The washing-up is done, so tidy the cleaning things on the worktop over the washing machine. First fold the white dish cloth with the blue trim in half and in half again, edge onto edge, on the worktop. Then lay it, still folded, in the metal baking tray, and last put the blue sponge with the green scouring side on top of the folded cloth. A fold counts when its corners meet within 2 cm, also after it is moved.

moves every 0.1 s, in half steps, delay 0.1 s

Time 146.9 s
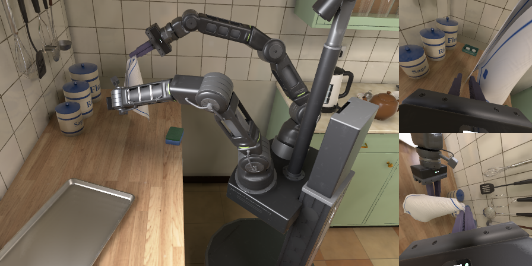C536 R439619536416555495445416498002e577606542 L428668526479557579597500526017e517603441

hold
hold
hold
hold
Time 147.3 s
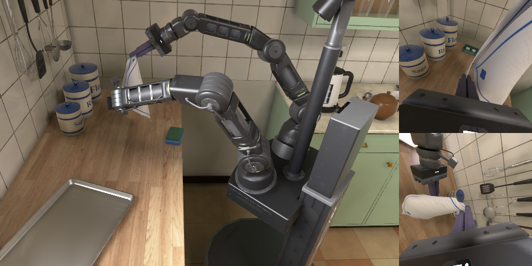C536 R439619536416555495445416498002e577606542 L428668526479557579597500526002e517603441

hold
hold
hold
hold
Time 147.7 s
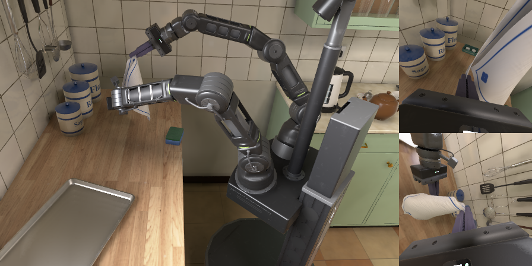C536 R439619536416555495445416498002e577606542 L428668526479557579597500526002e517603441

hold
hold
hold
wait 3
R507500521501500498500 L510486506490500502500
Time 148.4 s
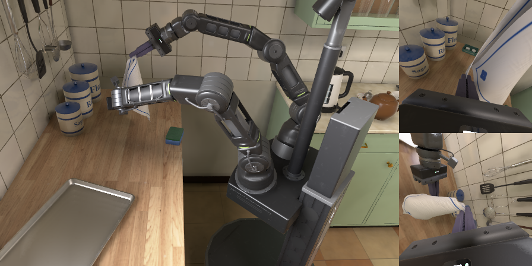C536 R439619536416555495445416498002e577606542 L428668526479557579597500526002e517603441

R513504544501500496500 L517474510481500507500
R520504563500500494500 L524462513475498508500
R523506573500500494500 L526456514471498509500
R521506573500500492500 L526454514469498510500
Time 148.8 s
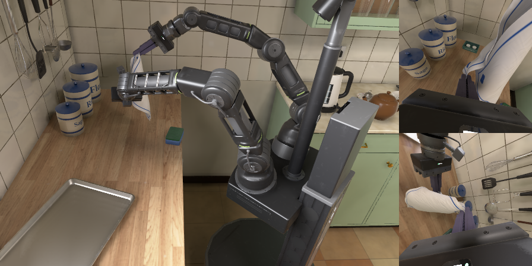C536 R442620546419558496442418497002e577607545 L432663528476567570596508526002e521600442

R521508573502500491500 L529456515469498510500
R521510575502500491500 L529460515468498510500
R525510574500500492500 L531462517468498510500
R528514571500500492500 L533466516468498510500
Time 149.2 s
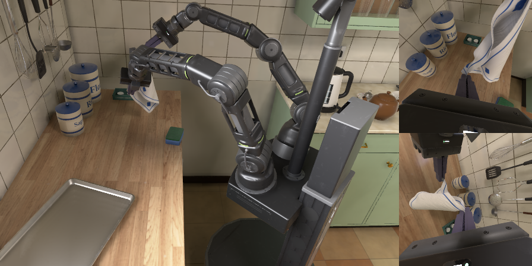C536 R446622562423563496437422497002e577609552 L438654532469579553595521523002e526598444

R532516568501500489500 L537468517468498510500
R537520565501500489500 L549468521469498510500
R540524562500500492500 L555468523471498509500
R544526559500500492500 L563472527474498511500
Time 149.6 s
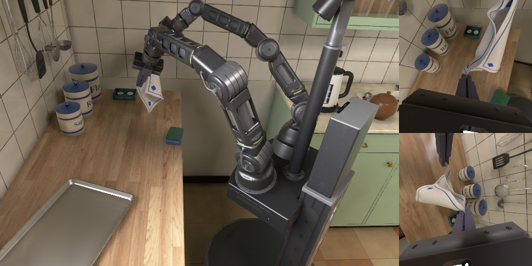C536 R453626577427569496432427496002e577612557 L446647536462587533593533518002e526597448

R547528554501500489500 L567478526474498511500
R548532552501500489500 L567484526473498509500
R547532548502500491500 L565488527475498506500
R536524536500500494500 L553494522481498505500e505498542
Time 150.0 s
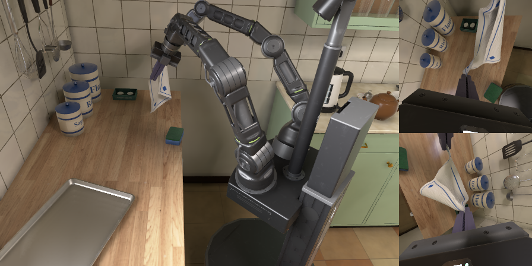C536 R463634591433574497426432496002e585610564 L462642543455588513589544511002e526597457

R527516524500500494500 L536498513486498503500e522492538
R521512517 L530496511488500503500e537488538
R519512520501500496500 L530496511488500503500e547488540
R521512519501500496500 L532494512489500505500e554490544
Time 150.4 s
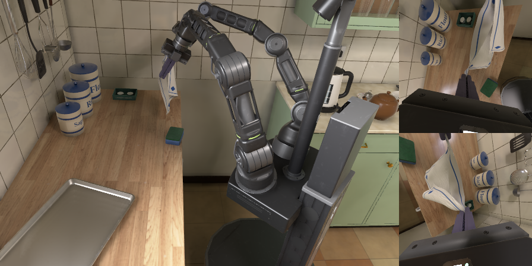C536 R468637596435576496424435496002e587609566 L469642546453588504588547507002e533595466

R524516523501500496500 L534492512489500505500e566492549
R524514523501500496500 L534490510489500505500e569496551
R516506513 L520490505e544500534
L506494499
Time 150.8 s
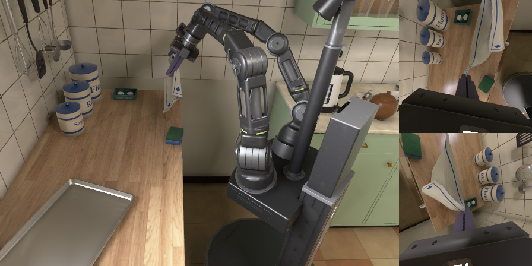C536 R472640600437578496422437495002e589609568 L475641548450587498587550504002e544593473

R500500498
hold
hold
hold
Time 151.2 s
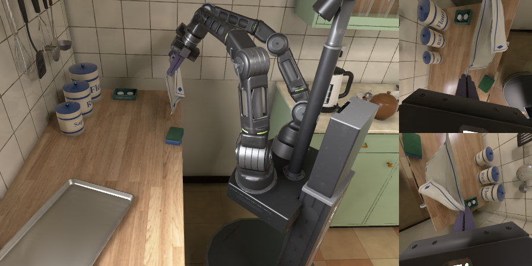C536 R472641600437578497422437495002e589609568 L475640548450587498587550504002e546594474

hold
R501498498
R501498496 L499500496
hold
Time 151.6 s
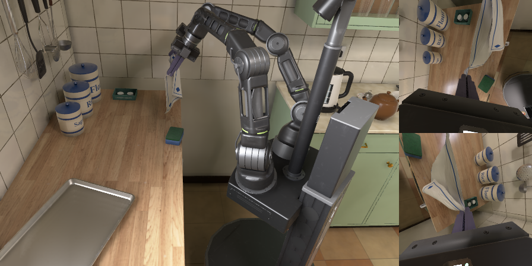C536 R472641600437578497422437495002e589609568 L475641548450587498587550504002e546594474

hold
hold
hold
hold
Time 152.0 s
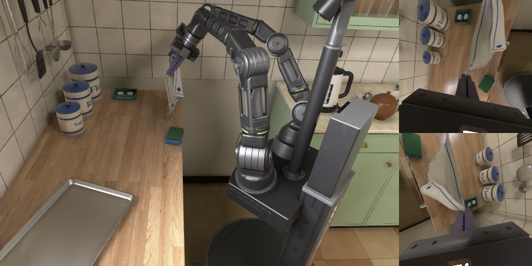C536 R472641600437578497422437495002e589609568 L475641548450587498587550504002e546594474

hold
hold
hold
hold
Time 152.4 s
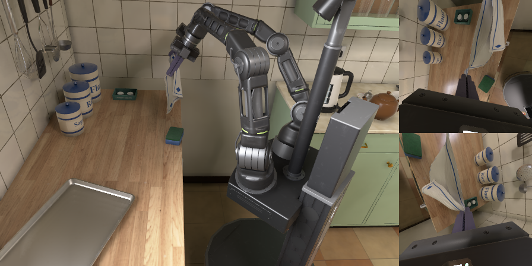C536 R472641600437578497422437495002e589609568 L475641548450587498587550504002e546594474

hold
hold
hold
hold
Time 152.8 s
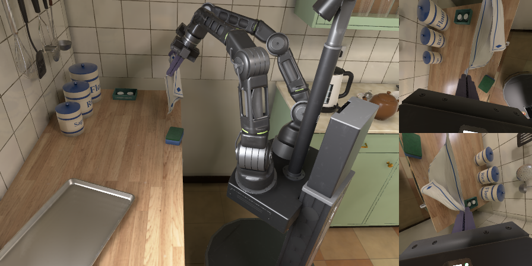C536 R472641600437578497422437495002e589609568 L475641548450587498587550504002e546594474

hold
hold
hold
hold
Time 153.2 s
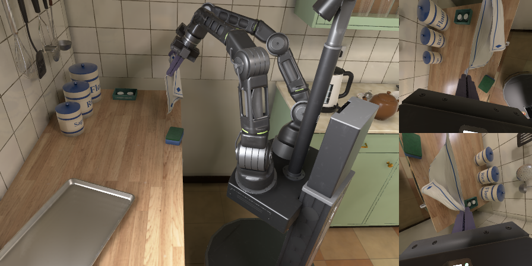C536 R472641600437578497422437495002e589609568 L475641548450587498587550504002e546594474

hold
hold
hold
hold
